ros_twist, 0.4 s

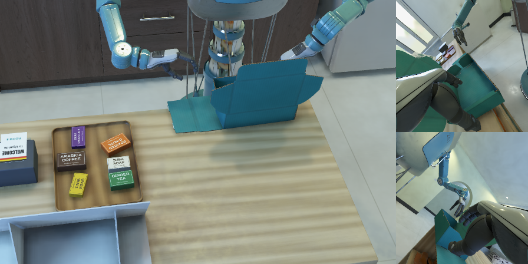R 367 -232 900, 17 69 -70, 17 68 71, 52, tips 15 13 124, 21 80 125, 4 80 125. L 448 91 915, 0 0 -100, -17 99 0, 94, tips 15 4 125, 21 -104 125, 4 -106 126. Base. Camera 1845 -530 2222, -67 16 -73, 18 98 5

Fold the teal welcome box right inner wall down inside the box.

right_twist: {linear: {x: -0.078, y: -0.078, z: -0.106}, angular: {x: 0.03, y: -0.01, z: -1.01}}
right_gripper: {position: 0.052}
right_thumb: {thumb_x: 0.000, thumb_y: 0.000, thumb_z: 0.000}
right_index: {index_x: 0.000, index_y: 0.000, index_z: 0.000}
right_middle: {middle_x: 0.000, middle_y: 0.000, middle_z: 0.000}
left_twist: {linear: {x: 0.048, y: -0.138, z: -0.037}, angular: {x: 0.00, y: 0.00, z: 0.49}}
left_gripper: {position: 0.090}
left_thumb: {thumb_x: 0.000, thumb_y: 0.000, thumb_z: 0.000}
left_index: {index_x: 0.000, index_y: 0.014, index_z: 0.003}
left_middle: {middle_x: 0.000, middle_y: 0.013, middle_z: 0.000}
cmd_vel: {linear: {x: 0.000, y: 0.000}, angular: {z: 0.000}}
